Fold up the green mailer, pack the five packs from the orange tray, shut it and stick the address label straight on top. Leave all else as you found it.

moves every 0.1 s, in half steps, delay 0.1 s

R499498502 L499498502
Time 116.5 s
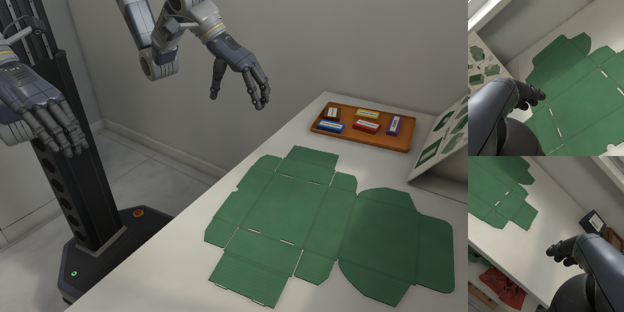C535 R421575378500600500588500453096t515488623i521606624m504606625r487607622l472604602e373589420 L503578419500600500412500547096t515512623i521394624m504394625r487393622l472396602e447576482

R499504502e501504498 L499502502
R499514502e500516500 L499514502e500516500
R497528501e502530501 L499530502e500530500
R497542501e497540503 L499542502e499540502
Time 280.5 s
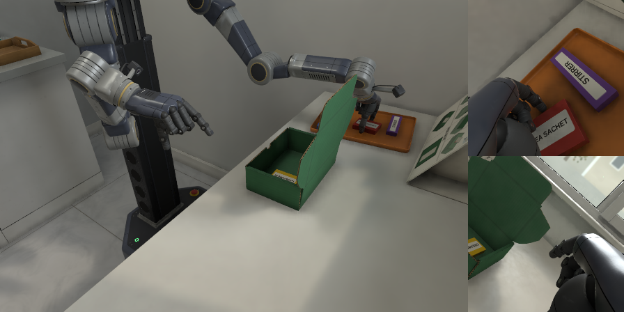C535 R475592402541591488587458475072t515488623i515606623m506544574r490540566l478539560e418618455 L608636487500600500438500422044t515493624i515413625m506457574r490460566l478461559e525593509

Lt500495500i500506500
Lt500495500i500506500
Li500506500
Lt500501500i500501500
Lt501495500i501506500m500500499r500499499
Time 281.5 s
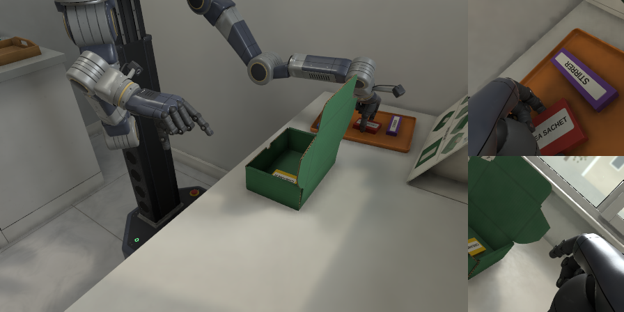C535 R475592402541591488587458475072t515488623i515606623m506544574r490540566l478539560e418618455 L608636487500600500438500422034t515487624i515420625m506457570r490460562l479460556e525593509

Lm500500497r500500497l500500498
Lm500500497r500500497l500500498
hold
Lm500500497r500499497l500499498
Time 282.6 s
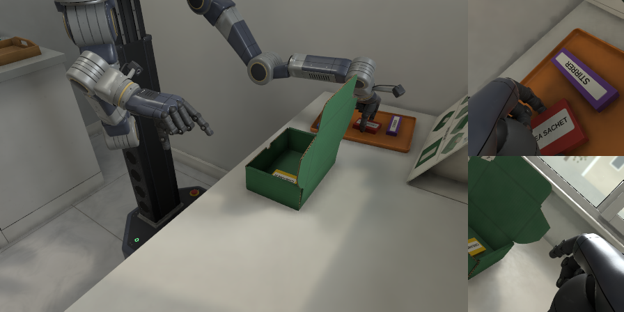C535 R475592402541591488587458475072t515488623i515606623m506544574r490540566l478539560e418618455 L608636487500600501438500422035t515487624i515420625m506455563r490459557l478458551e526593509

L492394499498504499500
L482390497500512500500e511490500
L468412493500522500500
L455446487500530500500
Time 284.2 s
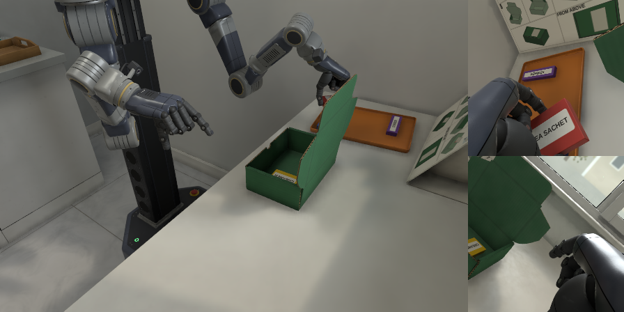C535 R475592402541591488587458475072t515488623i515606623m506544574r490540566l478539560e418618454 L571608473500600500400500500035t515487624i516420625m506455563r490458556l478458551e508610519

L446502453499538502500
L446502442499538502500
L447502430500536500500
L447504414500536500500
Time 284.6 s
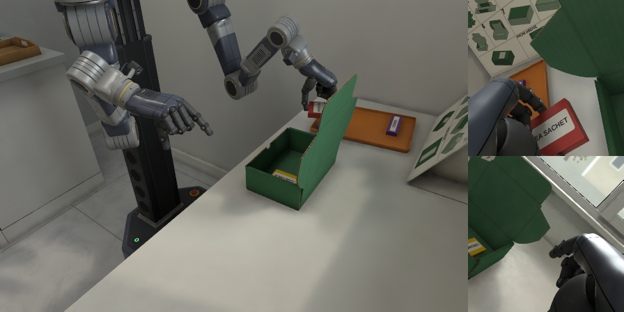C535 R475592402541591488587458475072t515488623i515606623m506544574r490540566l478539560e418618454 L560609463500600500403500526035t515487624i516420625m506455563r490458556l478458551e505610519

L448504408500536500500
L448508408500536500500
L457534427498530499500
L475572457497518501500
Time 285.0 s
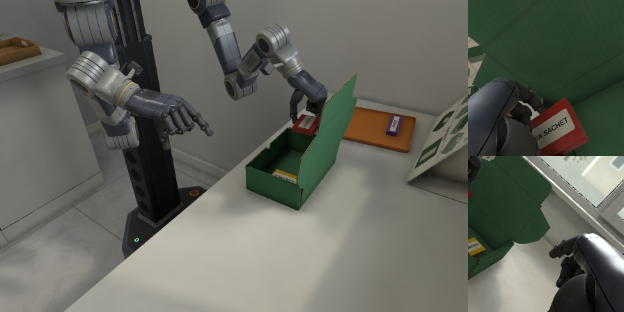C535 R475592402541591488587458475072t515488623i515606623m506544574r490540566l478539560e418618454 L548611441500600501415500553035t515487624i516420625m506455563r490458556l478458551e505609513

L488596482
L496598498
L498580504498500499500
L500556504
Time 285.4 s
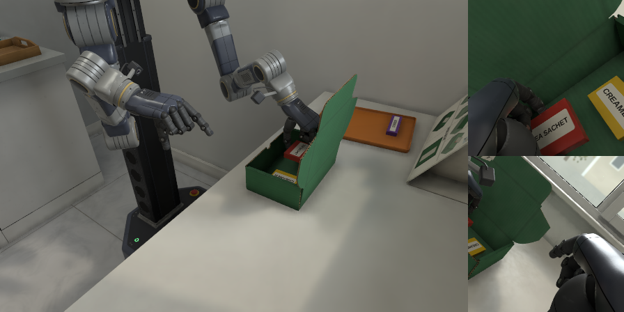C535 R475592402541591488587458475072t515488623i515606623m506544574r490540566l478539560e418618454 L545631437499600501418499558035t515487624i516420625m506455563r490458556l478458551e499613520

L501530503
hold
L499500502
L499500502
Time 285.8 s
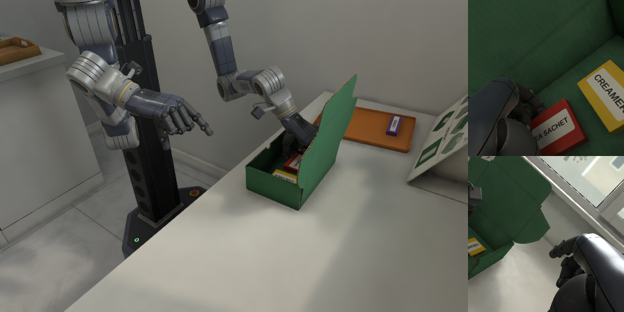C535 R475592402541591488587458475072t515488623i515606623m506544574r490540566l478539560e418618454 L545636437500600500418500558035t515487624i516421625m506455563r490458556l478458551e498614521

hold
Lt502487499i501512499r500499500
Lt501496500i500504500
Lt500501500i500499500r500501500
Lt499502500i500498500r500501500
Lt499503500i500497500
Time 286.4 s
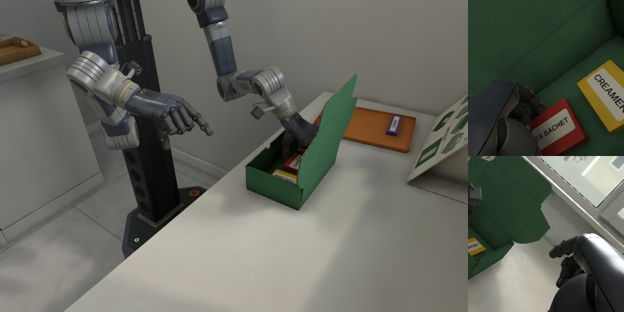C535 R475592402541591488587458475072t515488623i515606623m506544574r490540566l478539560e418618454 L545636437500600500418500558038t515490624i515419625m506455563r490458556l478458551e498614521

Lt499504500i500496500
Lt500505500i500492500m500501505r500500503l500501501
Lt500503500i500492500m500502507r500501504l501503503
Li500493500m500501508r500501507l501502505
Lm500500506l500501503
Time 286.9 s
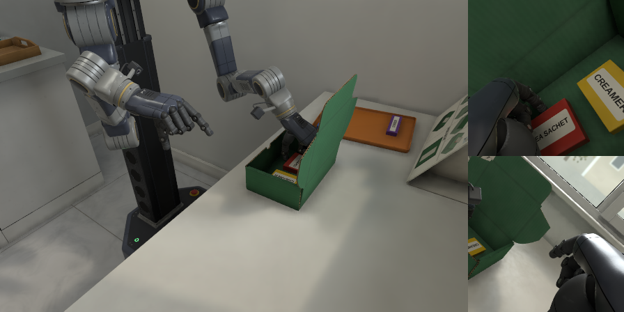C535 R475592402541591488587458475072t515488623i515606623m506544574r490540566l478539560e418618454 L545636437500600500418500558046t515494624i515411626m506456568r490459559l478460553e498614521

Li499498500m500500505r500501504l500500502
Lr500500502l500500502
Li499500499r500500502
Li500503500
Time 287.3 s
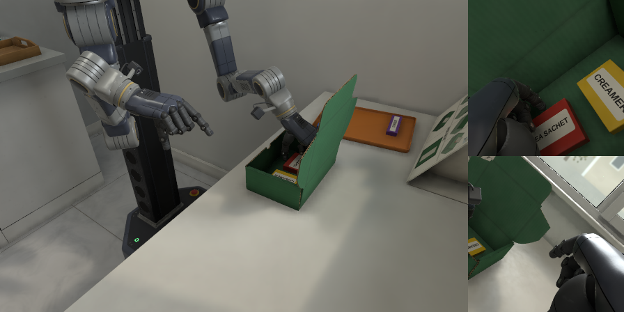C535 R475592402541591488587458475072t515488623i515606623m506544574r490540566l478539560e418618454 L545637437500600500418500558047t515495624i515409626m506457574r491460564l478461557e498614521

Ll500500502
hold
Li500502500
Lr500500501
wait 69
L501452503t500508500i500491500
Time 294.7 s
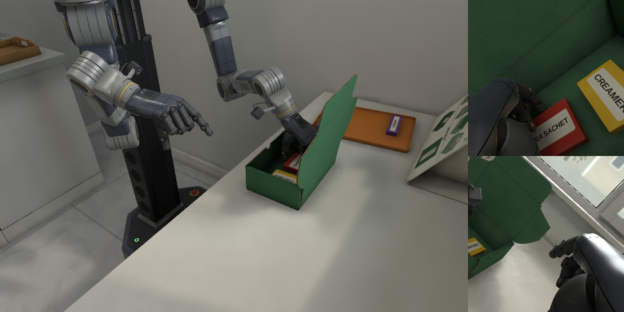C535 R475592402541591488587458475072t515488623i515606623m506544574r490540566l478539560e418618454 L545636437500600500418500558045t515495624i515412625m506457574r490460566l478461559e498614521

L501404503t501513500i501487500
L504388506500502500500i501489500
L507398518500508500500t500507499i500494499e538476473
L521426544500520500500
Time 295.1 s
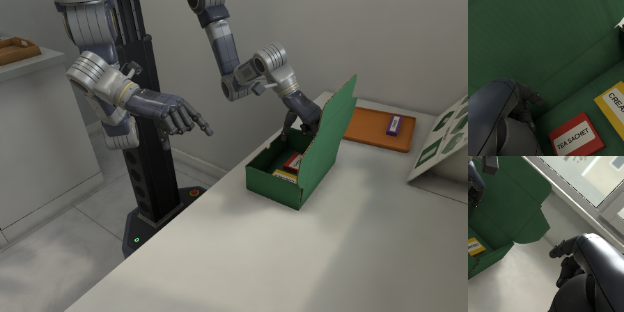C535 R475592402541591488587458475072t515488623i515606623m506544574r490540566l478539560e418618455 L546615439500600500420500560064t515507624i515400625m506457574r490460566l478461559e504609515

L533456564500532500500
L540478576500536500500t500501500i500499500
L541490578500536500500
L541494578502536501500
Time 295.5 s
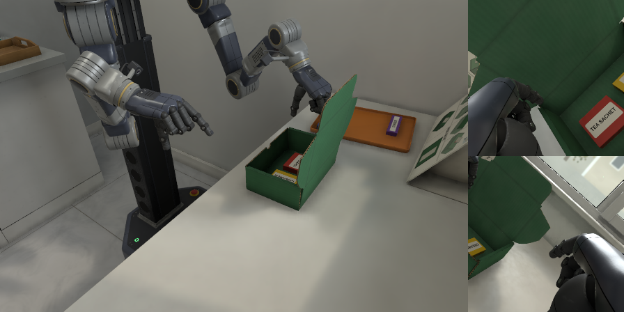C535 R475592402541591488587458475072t515488623i515606623m506544574r490540566l478539560e418618455 L553609452500600500435501576067t515509624i515398625m506457574r490460566l478461559e507610520

L541494576502538501500
L542496574500538500500
L541500576500536500500
L542504574500536500500
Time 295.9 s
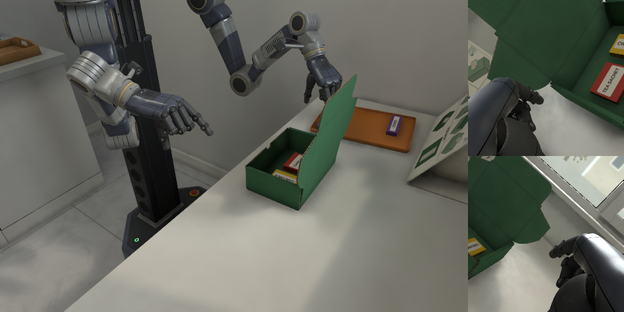C535 R475592402541591488587458475072t515488623i515606623m506544574r490540566l478539560e418618455 L564609470500600500461500592067t515509624i515398625m506457574r490460566l478461559e511610527

L546510572500536500500
L546514572500536500500
L546516572500538500500
L546514572500538500500
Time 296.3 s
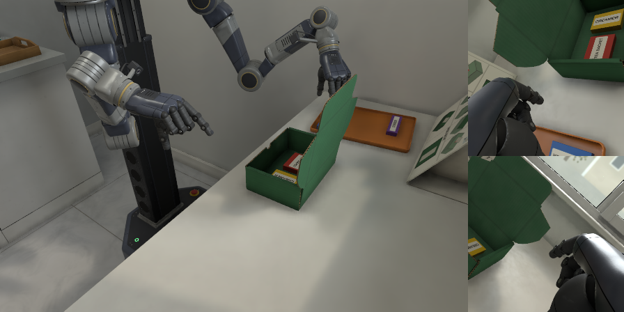C535 R475592402541591488587458475072t515488623i515606623m506544574r490540566l478539560e418618455 L573611484500600500485500599067t515509624i515398625m506457574r490460566l478461559e516608531

L546514572500536500500
L546514572500536500500
L546516572501536498500
L545516569501536498500
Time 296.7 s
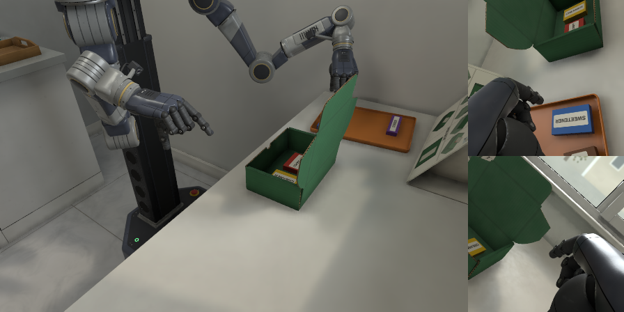C535 R475592402541591488587458475072t515488623i515606623m506544574r490540566l478539560e418618455 L584615501500600499516501599067t515509624i515398625m506457574r490460566l478461559e528601538

L541512563500534500500
L524506541502522501500
hold
L497498501501500498500
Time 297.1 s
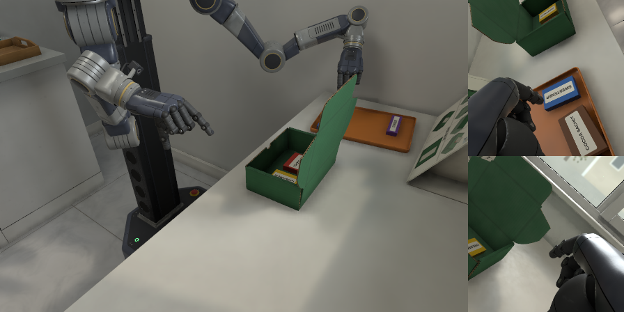C535 R475592402541591488587458475072t515488623i515606623m506544574r490540566l478539560e418618455 L590617510499600500532501595067t515509624i515398625m506457574r490460566l478461559e534595542

hold
hold
L496506500
L484536497
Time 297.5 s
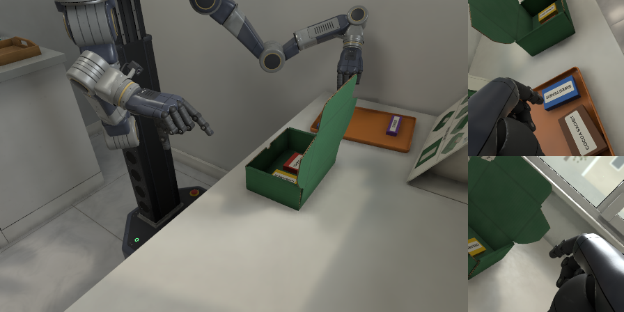C535 R475592402541591488587458475072t515488623i515606623m506544574r490540566l478539560e418618455 L590618510500600500532500595067t515509624i515398625m506457574r490460566l478461559e533596542

L471568496
L472572499
L485556500
L493544501
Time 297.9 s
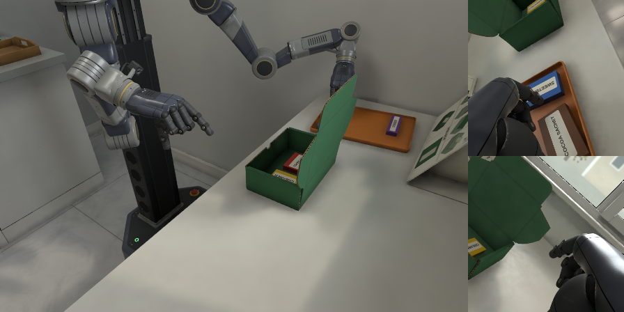C535 R475592402541591488587458475072t515488623i515606623m506544574r490540566l478539560e418618455 L585631510500600500532500595067t515509624i515398625m506457574r490460566l478461559e526602542

L497536501
L499520502
hold
hold
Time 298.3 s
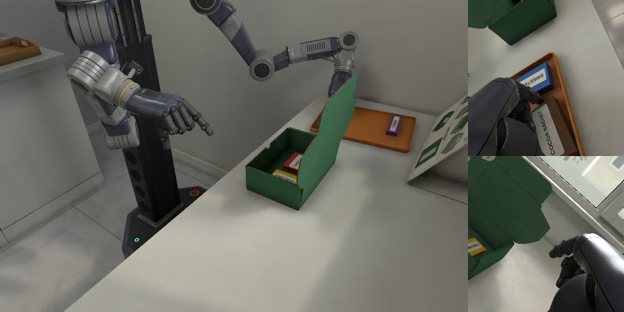C535 R475592402541591488587458475072t515488623i515606623m506544574r490540566l478539560e418618455 L585636510500600500532500595067t515509624i515398625m506457574r490460566l478461559e525603542

hold
hold
hold
L498498499
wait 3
Lt500494500i500506500
hold
Lt500494500i500506500
Lt500494500i500506500
Lt500494500i500506500
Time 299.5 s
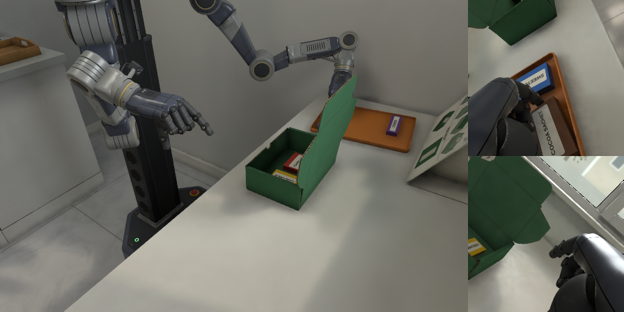C535 R475592402541591488587458475072t515488623i515606623m506544574r490540566l478539560e418618455 L585636510500600500532500595057t515502624i515405625m506457574r490460566l478461559e525603542

Lt500494500i500506500
Lt500494500i500506500
Lt500494501i500506501r500500499
Lt500487501i501512501m500500497r500500497l501500498
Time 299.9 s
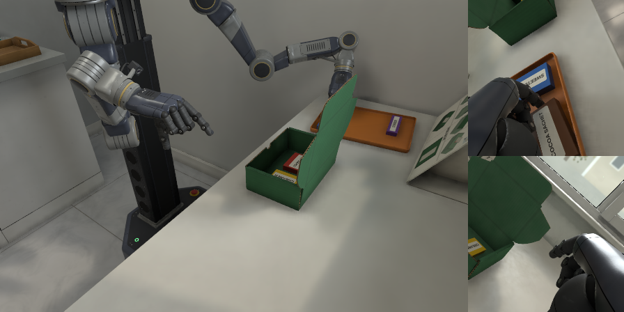C535 R475592402541591488587458475072t515488623i515606623m506544574r490540566l478539560e418618455 L585636510500600500532500595051t515499624i515409625m506457574r490460566l478461559e525603542

Lt500482500i501518500
Lm500500497r500500497l501499497
Lt501482500m500500497r500500497
Lm500500497l501500498
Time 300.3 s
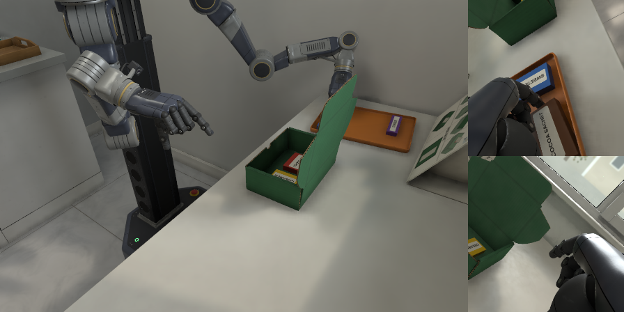C535 R475592402541591488587458475072t515488623i515606623m506544574r490540566l478539560e418618455 L585636510500600500532500595049t515498624i515410625m506456571r491460563l479460557e525603542

Lm500500497r499500497l500500498
hold
Lm500500497r500500497l500500498
hold
Lm500500497r500499497l500499498
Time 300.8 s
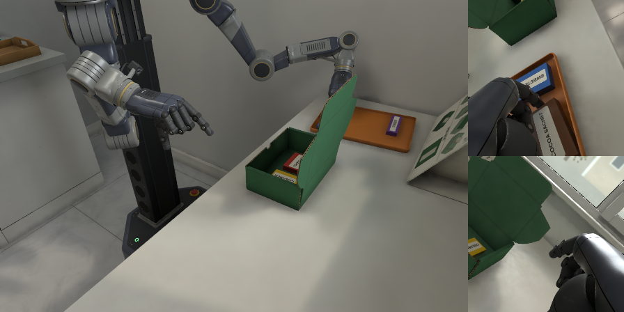C535 R475592402541591488587458475072t515488623i515606623m506544574r490540566l478539560e418618455 L585636510500600500532500595049t515498624i515410625m506456566r490460559l479460554e525603542

hold
Lm500499498l500499498
hold
L498478499r500499499l500499499
L499436497
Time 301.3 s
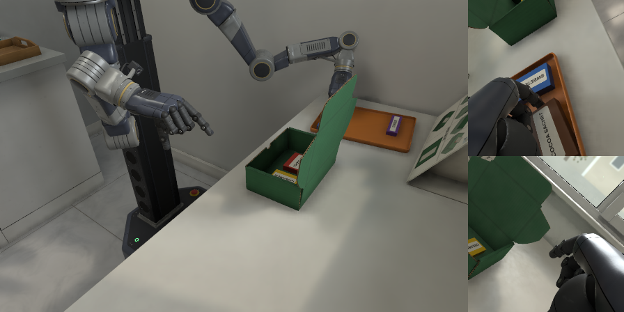C535 R475592402541591488587458475072t515488623i515606623m506544574r490540566l478539560e418618455 L585636510499600500532500595050t515497624i515410625m506455563r490459557l478459551e525603542

L498400495500496500500
L491390485500490500500m500499499r499498499e523480501
L483408473500482500500e513488510
L475440461500472500500e496502514
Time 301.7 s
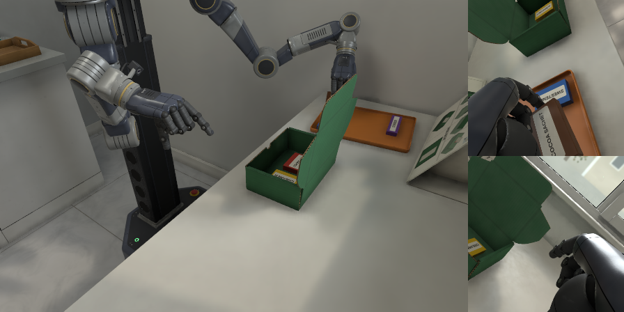C535 R475592402541591488587458475072t515488623i515606623m506544574r490540566l478539560e418618455 L585618508500600500528500596050t515498624i515410625m506455563r490458556l478458551e529600542

L468466452500466500500e482516512
L467484445500464500500e473522502
L467492445499462502500
L467494445499462502500
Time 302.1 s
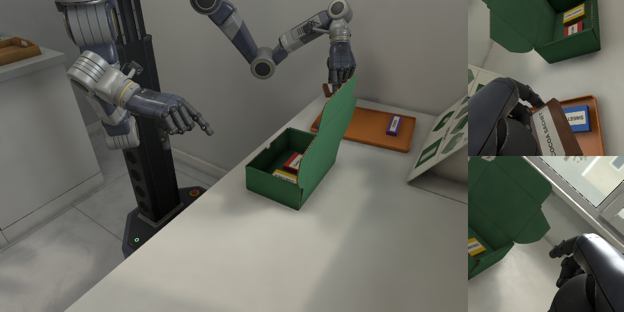C535 R475592402541591488587458475072t515488623i515606623m506544574r490540566l478539560e418618455 L578609497500600501502499600050t515498624i515410625m506454562r489457556l478458551e524603543

L467494445498462499500
L467494445498462499500
L463496443500462500500
L463496439500464500500
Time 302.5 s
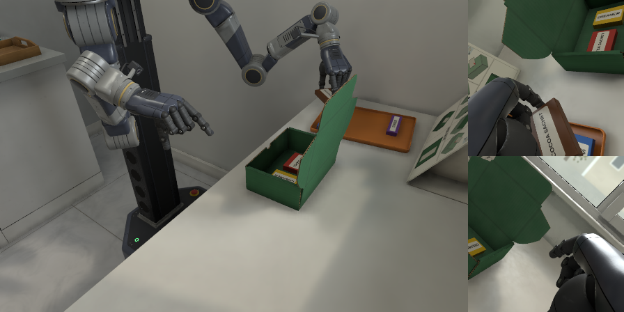C535 R475592402541591488587458475072t515488623i515606623m506544574r490540566l478539560e418618455 L571608484500600500473500596050t515498624i515410625m506454562r489457556l478458551e517608538

L460496431500464500500
L455498422500462500500
L449500415500464500500
L443500410500470500500
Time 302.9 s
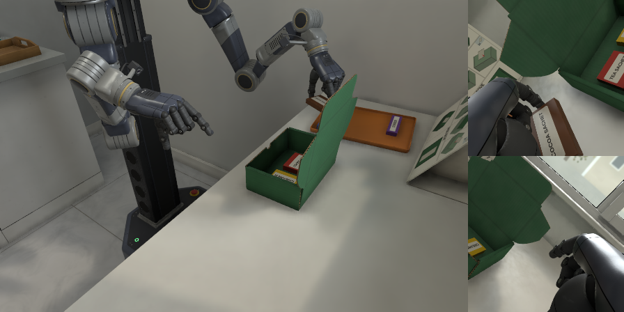C535 R475592402541591488587458475072t515488623i515606623m506544574r490540566l478539560e418618455 L562608468499600500447499585050t515498624i515410625m506454562r489457556l478458551e513610532

L442500406498476499500
L443502404498478499500
L443502404500478500500
L442502406500480500500
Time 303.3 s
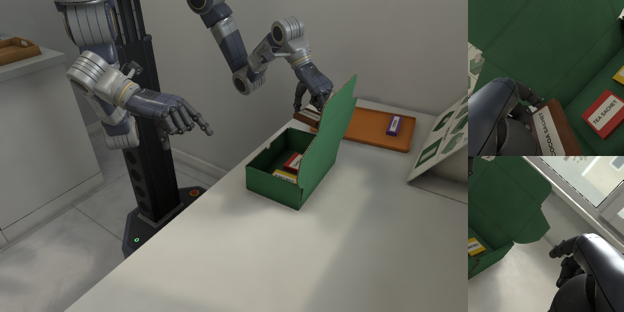C535 R475592402541591488587458475072t515488623i515606623m506544574r490540566l478539560e418618455 L550609448500600500432500574050t515498624i515410625m506454562r489457556l478458551e513607521

L442502408498480499500
L443504410498480499500
L449518420500482500500
L459544437500486500500
